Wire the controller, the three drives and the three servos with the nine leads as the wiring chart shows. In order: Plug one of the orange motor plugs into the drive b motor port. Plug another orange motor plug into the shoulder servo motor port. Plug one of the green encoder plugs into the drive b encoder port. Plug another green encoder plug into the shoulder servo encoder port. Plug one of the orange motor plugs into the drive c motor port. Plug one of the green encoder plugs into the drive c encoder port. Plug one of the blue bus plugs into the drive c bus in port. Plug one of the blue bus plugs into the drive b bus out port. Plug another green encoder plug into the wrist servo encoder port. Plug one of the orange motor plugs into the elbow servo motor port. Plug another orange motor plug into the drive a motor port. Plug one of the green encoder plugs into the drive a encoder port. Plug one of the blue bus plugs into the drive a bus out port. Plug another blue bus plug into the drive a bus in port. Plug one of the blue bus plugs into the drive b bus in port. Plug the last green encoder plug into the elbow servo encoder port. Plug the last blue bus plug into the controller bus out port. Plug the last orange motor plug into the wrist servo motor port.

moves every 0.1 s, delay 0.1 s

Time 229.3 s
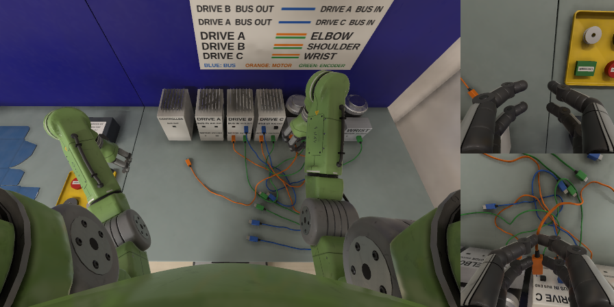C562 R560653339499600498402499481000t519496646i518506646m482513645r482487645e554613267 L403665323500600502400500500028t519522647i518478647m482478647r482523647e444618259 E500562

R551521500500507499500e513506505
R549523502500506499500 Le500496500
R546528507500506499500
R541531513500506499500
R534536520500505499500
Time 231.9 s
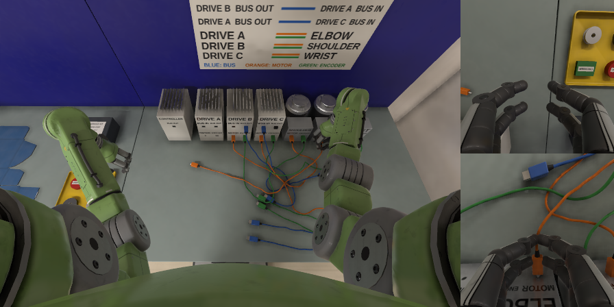C562 R602689361499600493400499500000t519496646i518506647m482513645r482487645e572618294 L403664323500600502400500500028t519522647i518478647m482478647r482523647e444616258 E500562

R500499505
R500499505
R500499506
R501498507
R501498508
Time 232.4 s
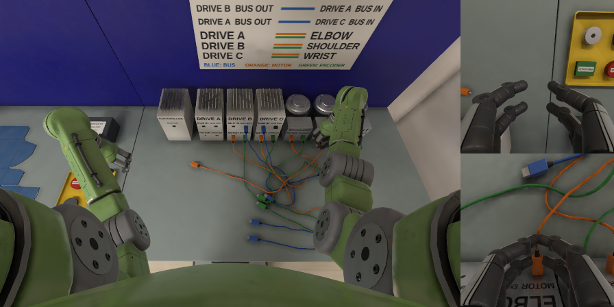C562 R601690363499600493400499500000t519496646i518506647m482513645r482487645e573617297 L403664324500600502400500500028t519522647i518478647m482478647r482523647e444617259 E500562

R500499507
R500499507
hold
hold
R501499503
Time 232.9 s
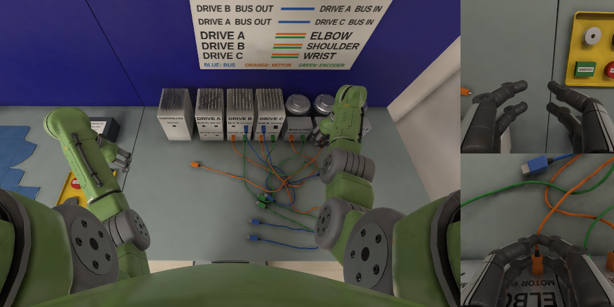C562 R602690365499600493400499501000t519496646i518506647m482513645r482487645e573616299 L403664324500600502400500500028t519522647i518478647m482478647r482523647e444617260 E500562

R500498499
R500499499
hold
hold
hold
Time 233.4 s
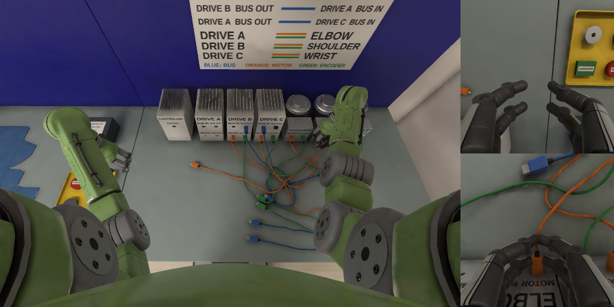C562 R601689363499600493400499500000t519496646i518506647m482513645r482487645e573617296 L403664323500600502400500500028t519522647i518478647m482478647r482523647e444616259 E500562

Rt500530479i500458466m500459472r500541472
Rt500520487i500469478m500469482r500532482
Rt500499497i500494494m500490495r500510495
Rt500483501i500514500m500507501r500493501
Rt500481501i500518501m500510501r500491501
Ri500519502m500511501r500490501
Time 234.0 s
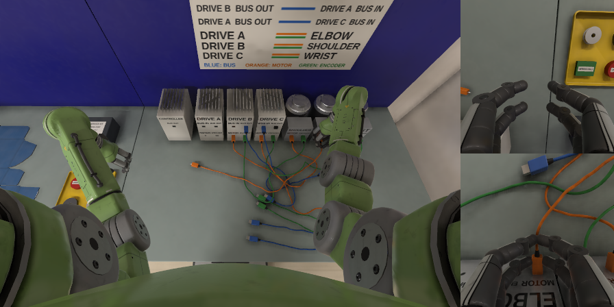C562 R601689363499600493400499500000t519493645i518506644m482514646r482485646e573617296 L403664323500600502400500500028t519522647i518478647m482478647r482523647e444616259 E500562

R500499499t500493500i500509501m500507501r500494501
Rt500499500m500502500r500498500
R500497497m500499500r500501500 L501500500500499500500
R500491494 L508503510500495500500
R500483488 L516506521500490500500
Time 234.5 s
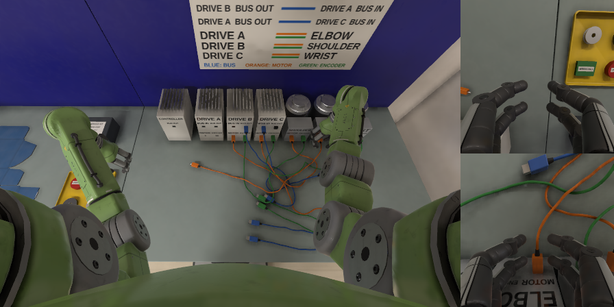C562 R602689363500600493400500500029t519477647i518523647m482523647r482477647e573617296 L403664323500600502400500500028t519522647i518478647m482478647r482523647e444616258 E500562

R500477473 L522508530500484500500
R499477458501500500500 L526508533501479500500
R499482448502500500500 L533508524501476500500
R499488443503500501500 L539509511501474500500
R499493442504500501500 L541509504501473500500
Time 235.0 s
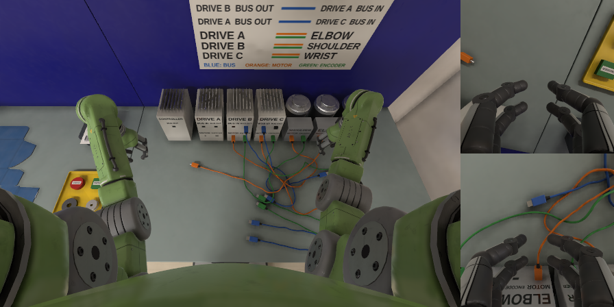C562 R602679346500600496400500500029t519478647i518522647m482522647r482478646e568621278 L416669338499600501405499468028t519522647i518478647m482478647r482523647e445615265 E500562

R500497444504500500500 L541508503501473500500
R500499459 L541508501501474499500
R499499476500500501500 L541509499501474499500
R500500489 L542510498500474499500
R500501496 L542510497500474499500
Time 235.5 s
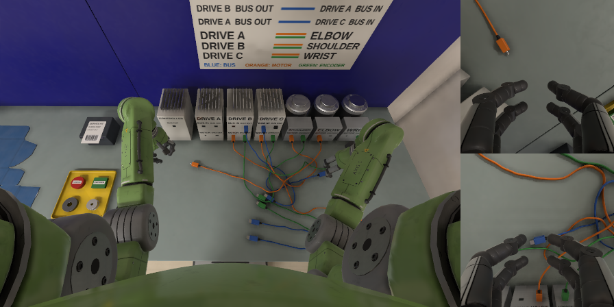C562 R601676324500600503400500500029t519478647i518522647m482522647r482478646e560625258 L438674340498600501432499426028t519522647i518478647m482478647r482523647e450614263 E500562

L545511499500475499500
L545510503500478500500
L534506505501485499500
L521503504501492499500
L509501502
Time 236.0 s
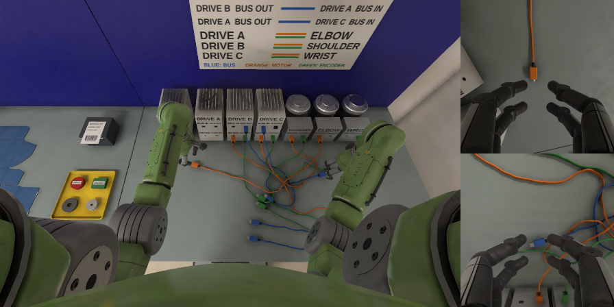C562 R601677322499600502400499500029t519478647i518522647m482522647r482478646e559625257 L461679341497600500468499405028t519522647i518478647m482478647r482523647e454613264 E500562

L502500500500499499500
hold
L499500499
hold
hold
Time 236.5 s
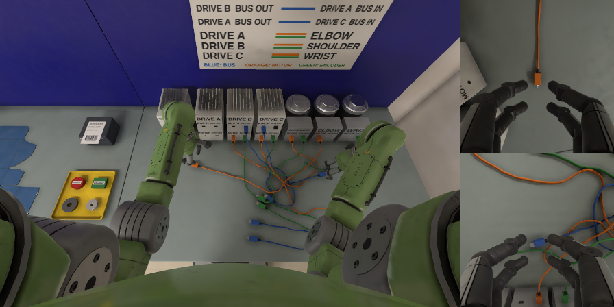C562 R601677322499600502400499500029t519478647i518522647m482522647r482478646e560625257 L464680341498600500471500404028t519522647i518478647m482478647r482523647e455613265 E500562

R499499499
L499499500
hold
hold
hold
L504507497
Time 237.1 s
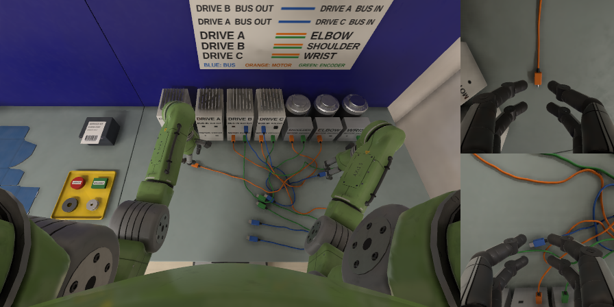C562 R601676322499600502400499500029t519478647i518522647m482522647r482478646e560625257 L463680342498600500471500404028t519522647i518478647m482478647r482523647e455613265 E500562

L509515496
L512521495
L514524494500499500500
L510524495
L506522497
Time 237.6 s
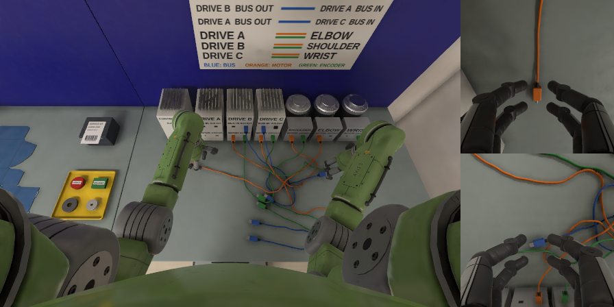C562 R601677322499600502400499500029t519478647i518522647m482522647r482478646e559625257 L469690340498600500472499404028t519522647i518478647m482478647r482523647e456616265 E500562

L502519498
L500515499
L499510499
L499506499
hold
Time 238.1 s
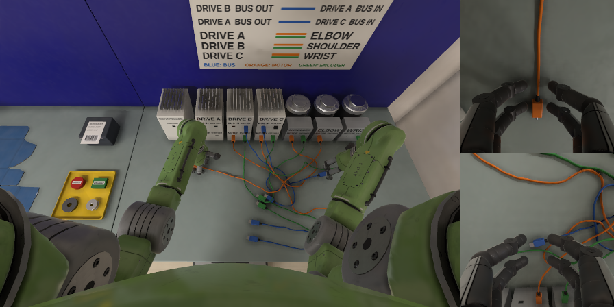C562 R601677322499600502400499500029t519478647i518522647m482522647r482478646e559625257 L470698339498600500472499404028t519522647i518478647m482478647r482523647e457619265 E500562

L500500499
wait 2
Lt500496500i500503500m500503500r500497500
Lt500494500i500505500m500505500r500495500
Li500505500m500505500r500495500
Lt500494500i500505500m500505500r500495500
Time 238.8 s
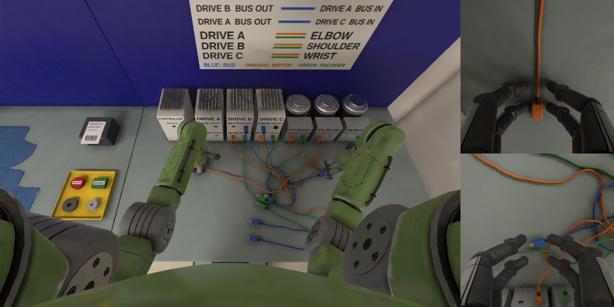C562 R601677322499600502400499500029t519478647i518522647m482522647r482478646e559625257 L470699339498600500472499404023t519519647i518480647m482480647r482521647e457620265 E500562

Lt500494500i500505500m500505500r500495500
Lt500494500i500505500m500505500r500495500
Lt500494500i500505500m500505500r500495500
Lt500494500i500505500m500501500r500500499
Lt500494500i500505500
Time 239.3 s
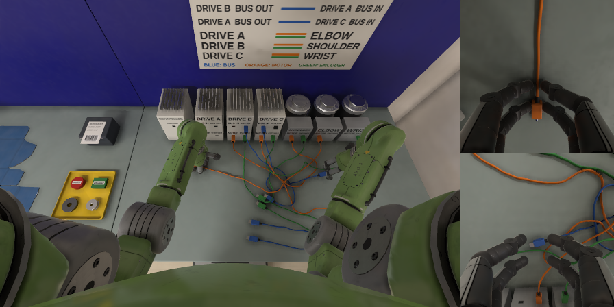C562 R601677322499600502400499500029t519478647i518522647m482522647r482478646e559625257 L470699339498600500472499404007t519510647i518487647m482485647r482515647e457620265 E500562

Lt500494500i500505500m500500499r500500499
Lt500494500i500505500
Lt500494499i500506499r500501500
Li500507499
Lt500496498i500504498r500499500
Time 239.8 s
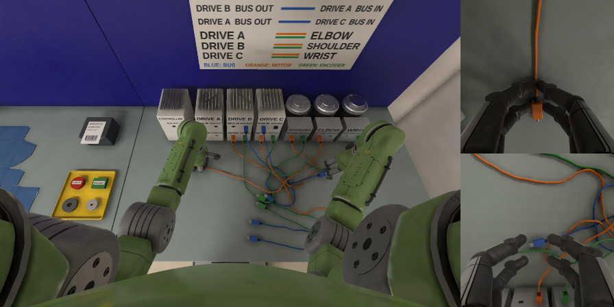C562 R601677322499600502400499500029t519478647i518522647m482522647r482478646e559625257 L470699339498600500472499404000t519505648i518490648m482484647r482516646e457620265 E500562

Lt500484492i500521489m500518492r500482493
Lt500473483i500536476m500534481r500466482
Lt500465474i500546463m500543469r500457470
Lt500466475i500545464m500542471r500458471
hold
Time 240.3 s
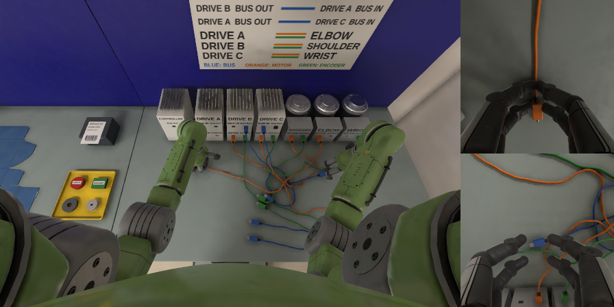C562 R601677322499600502400499500029t519478647i518522647m482522647r482478646e559625257 L470699339498600500472499404000t519503647i518492647m482487645r482514645e457620265 E500562

Lt500470477i500543465r500459472
L499495499
L499486499
L500479501500504500500
L501478502500514500500
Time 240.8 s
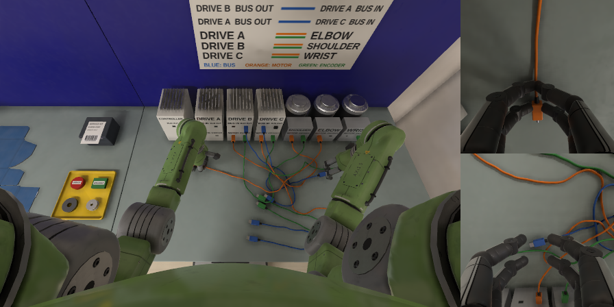C562 R601677322499600502400499500029t519478647i518522647m482522647r482478646e559625257 L470696339498600500472500404000t519501646i518492647m482487645r482513645e457619265 E500562

L501481503500522500500
L501486504500527499500
L500490504499529499500
L501492503499530500500
L502492502499530500500
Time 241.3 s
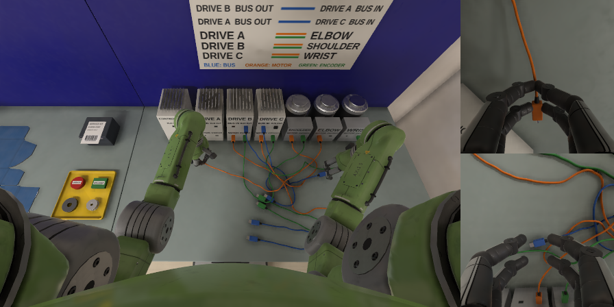C562 R601677322499600502400499500029t519478647i518522647m482522647r482478646e559625257 L471687342499600501436500423000t519501646i518492647m482487645r482513645e457617266 E500562

L503492500500530500500
L503493499500529499500
L504494499499529499500
L504495501499530500500
L504498505499530500500
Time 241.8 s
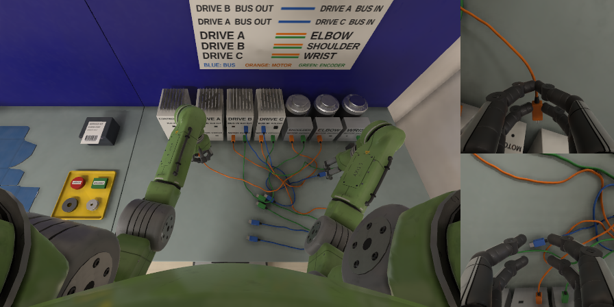C562 R601677322499600502400499500029t519478647i518522647m482522647r482478646e559625257 L472684342500600500407500464000t519501646i518492647m482487645r482513645e457617267 E500562

L503503515500524500500
L502509528500514500500
L500511531500506500500
R499500500 L500509524
L499505513
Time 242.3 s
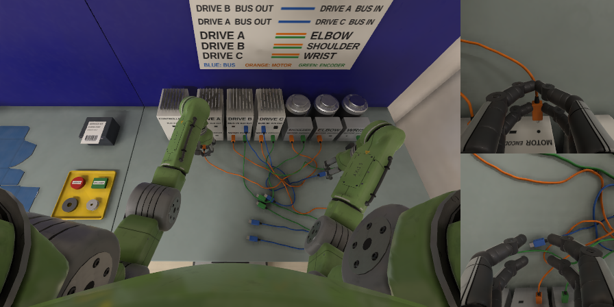C562 R601676322499600502400499500029t519478647i518522647m482522647r482478646e559625257 L474686353500600499400500506000t519501646i518492647m482487645r482513645e459618278 E500562

L499501504
hold
hold
hold
hold
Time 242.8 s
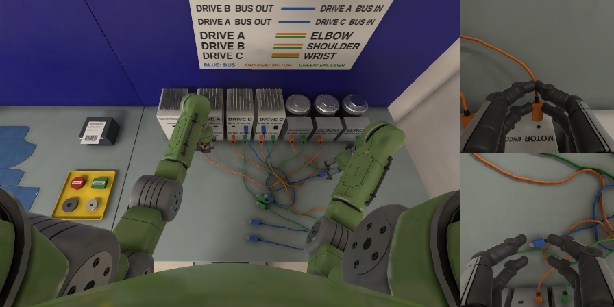C562 R601677322499600502400499500029t519478647i518522647m482522647r482478646e559625257 L474688356500600499400500505000t519501646i518492647m482487645r482513645e460618281 E500562

L500501504500499500500
L500502508500497500500
L499502508
L499502506
L499502505
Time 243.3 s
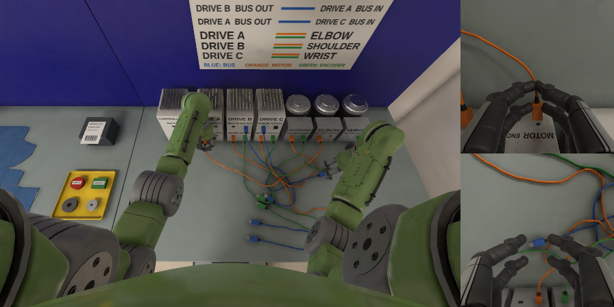C562 R601677322499600502400499500029t519478647i518522647m482522647r482478646e559625257 L474689359500600499400500503000t519501646i518492647m482487645r482513645e460617284 E500562

L500501504
L500500503
L500498503
L500497504
L500498505
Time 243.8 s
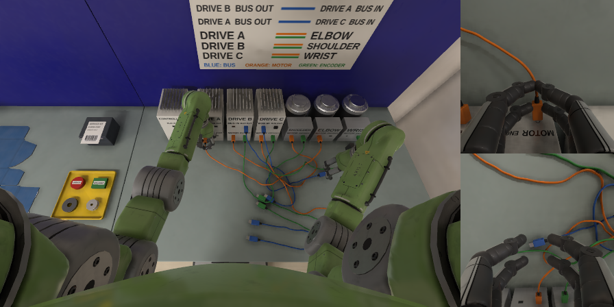C562 R601677322499600502400499500029t519478647i518522647m482522647r482478646e559625257 L474690361499600499400499503000t519501646i518492647m482487645r482513645e460617287 E500562

L500498505
L500498506
L500498507
L500497508
L500498508
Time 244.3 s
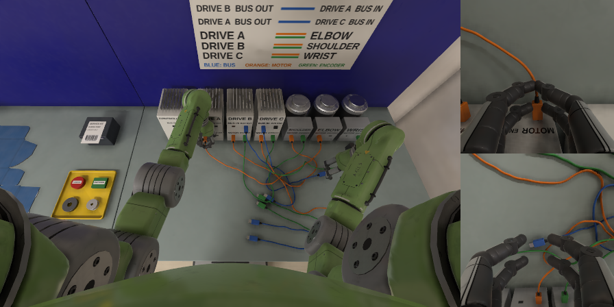C562 R601677323499600502400499500029t519478647i518522647m482522647r482478646e560625258 L474690363499600499400499503000t519501646i518492647m482487645r482513645e461616290 E500562

L500498508
hold
Le499508500
Re500499500 L500498503e499510497
L500498500
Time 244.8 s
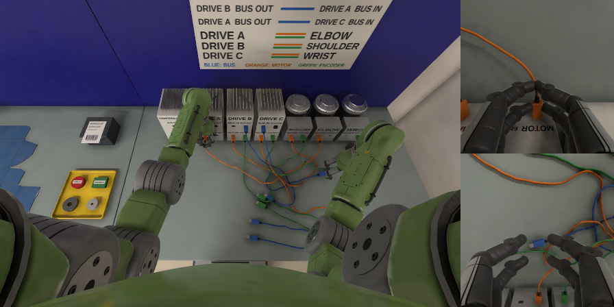C562 R601676323499600503400499500029t519478647i518522647m482522647r482478646e560625259 L474690365499600498400499503000t519501646i518492647m482487645r482513645e461616291 E500562

L500498500
L501498500
hold
hold
L499499499
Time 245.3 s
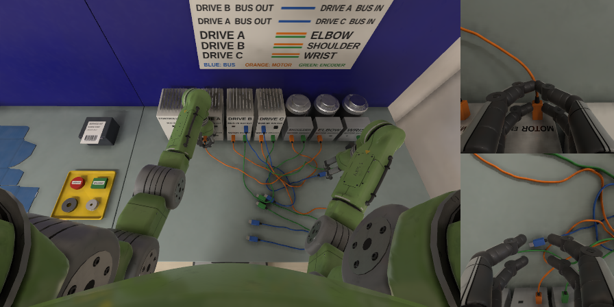C562 R601676322499600502400499500029t519478647i518522647m482522647r482478646e559625257 L474689363499600499400499503000t519501646i518492647m482488645r482514645e461618288 E500562

hold
L500499499500500500500
hold
Lt499471479i500542468m500539473r500461474
Lt499487489i500526483m500526486r500474486
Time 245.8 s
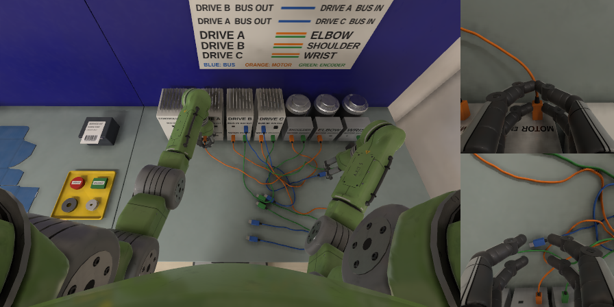C562 R601676322499600502400499500029t519478647i518522647m482522647r482478646e559625257 L474689363499600499400499503000t519501646i518492647m482487645r482514645e460618288 E500562

Lt500509498i500500496m500503498r500496498
Lt500520500i500486500m500491501r500508501
Li500482501m500490501r500509501
Lt500513502m500489501r500509501
Li500493501m500495501r500505501
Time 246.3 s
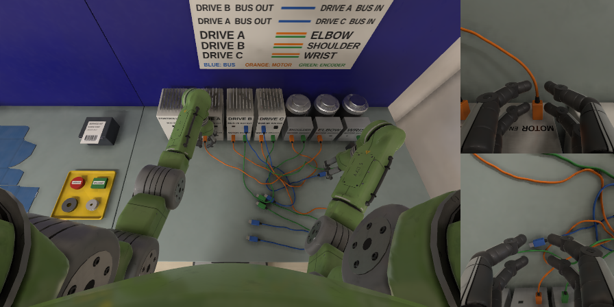C562 R601676322499600502400499500029t519478647i518522647m482522647r482478646e559625257 L474689363499600499400499503017t518517646i518484646m482482646r482519646e460618288 E500562

Lm500499500r500501500
R504499499 Li500501500m500501500r500499500
R514499498
R526499499
R538499499
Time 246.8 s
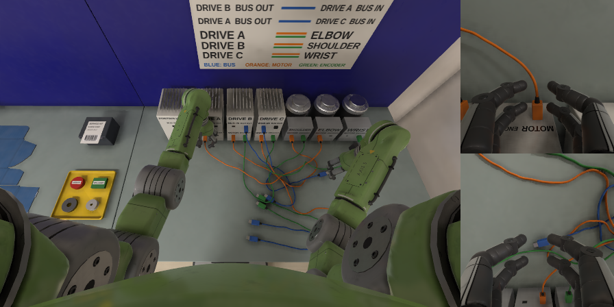C562 R604676322499600502400499500029t519478647i518522647m482522647r482478646e561624258 L474689363499600499400499503029t518522646i518477646m482477647r482523646e461618288 E500562

R546499499
R547499499
R542499499
R528499499
R514498498 L499496497
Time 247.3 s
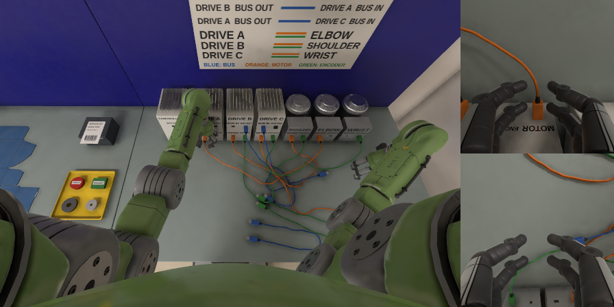C562 R628676322498600502400498500029t519478647i518522647m482522647r482478646e573622266 L474689363499600499400499503028t518522646i518477646m482477646r482522646e460618288 E500562

R505498498 L498487493
L499477484501499500500
L501469470501497500500
L507468458500494500500
L519474455499489500500
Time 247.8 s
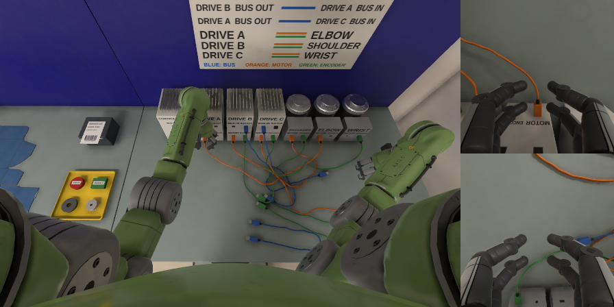C562 R631676322499600502400499500029t519478647i518522647m482522647r482478646e576621267 L475678353500600501400500500028t518522646i518477646m482477646r482522646e460617279 E500562

L530482457499485500500
L536488461499482500500
L538491463499480499500e504499480
R499499500 L538493464499479499500
L538493465499479500500
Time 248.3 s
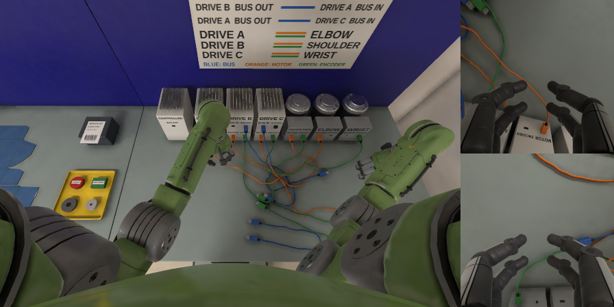C562 R631676322499600502400499500029t519478647i518522647m482522647r482478646e575621268 L492669332499600501405500469028t518522646i518477646m482477646r482522646e460614263 E500562

L539492465499478500500
L539492464500478500500
L538492464500478500500
L539495464500479499500
L540500464499480499500
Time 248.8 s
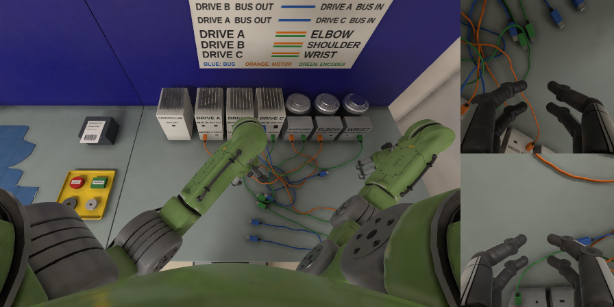C562 R631675322499600502400499500029t519478647i518522647m482522647r482478646e575621268 L514665314498600502425500434028t518522646i518477646m482477646r482522646e462610257 E500562

L538509466499481499500
L532525471500483500500
L524533477500486500500
L514528485500491499500
L506517492500496499500
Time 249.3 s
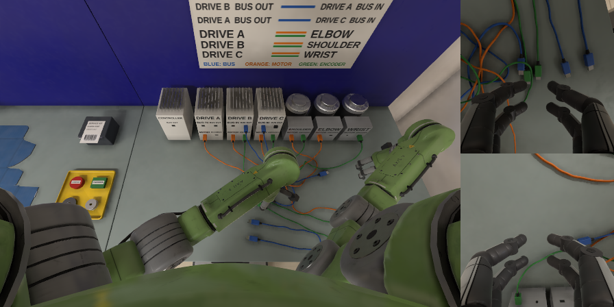C562 R631675322499600502400499500029t519478647i518522647m482522647r482478646e575621268 L530674300497600501447499415028t518522646i518477646m482477646r482522646e468611256 E500562

L502507497500498499500
hold
L499500499
hold
Re500494500 L502502497
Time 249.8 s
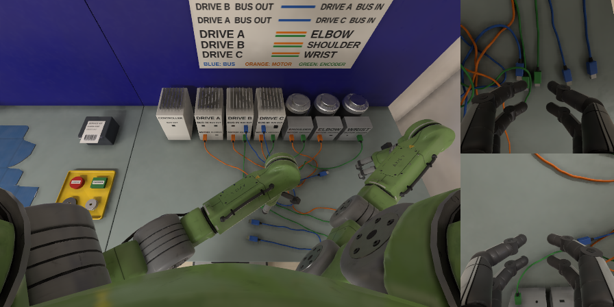C562 R631675322499600502400499500029t519478647i518522647m482522647r482478646e575621268 L532679298497600501451499413028t518522646i518477646m482477646r482522646e469613256 E500562

L508507493
L514513489
L518518487500499499500
L519521487
L514523489
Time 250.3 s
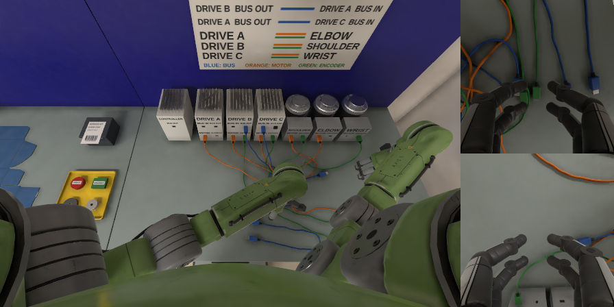C562 R631677322499600502400499500029t519478647i518522647m482522647r482478646e575621268 L539687293498600500451499413028t518522646i518477646m482477646r482522646e472615256 E500562

L507522493
L502519497
L499515499
L498511499
L499506499
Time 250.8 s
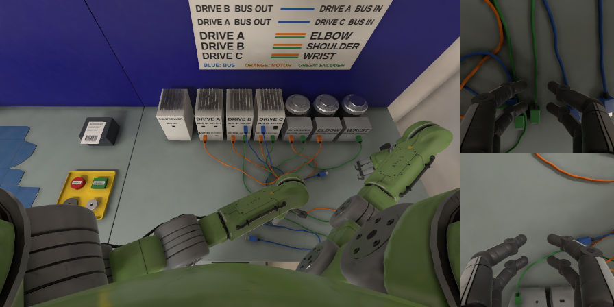C562 R631677322499600502400499500029t519478647i518522647m482522647r482478646e575621268 L542697291498600500452499413028t518522646i518477646m482477646r482522646e476619257 E500562

hold
L498501500
L494501502500499500500
L491501504
L489500504
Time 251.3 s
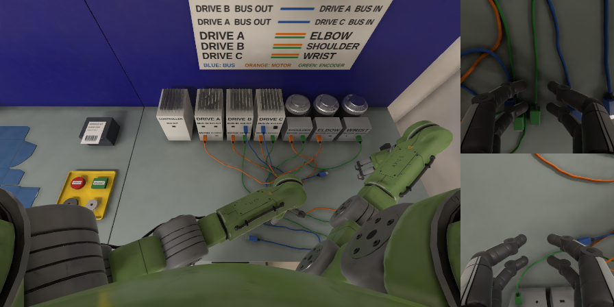C562 R631677322499600502400499500029t519478647i518522647m482522647r482478646e575621268 L541698292498600501452500412028t518522646i518477646m482478646r482522646e475619257 E500562

L490501503
hold
Lm500499501
hold
hold
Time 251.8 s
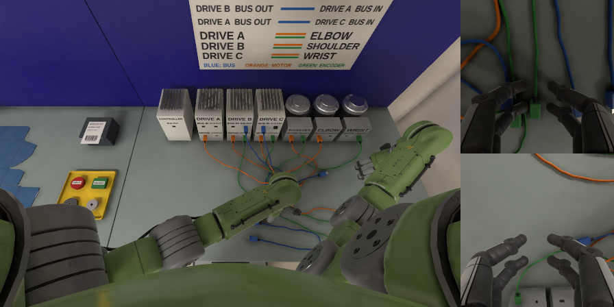C562 R631677322499600502400499500029t519478647i518522647m482522647r482478646e575621268 L538699293498600501452500412028t518522646i518477646m482478646r482522646e473620257 E500562

Lt500499500m500501500r500499500
Lt500495500i500504500m500505500r500495500
Lm500505500
Lt500495500i500504500m500505500r500495500
Lt500495500i500504500m500505500r500495500
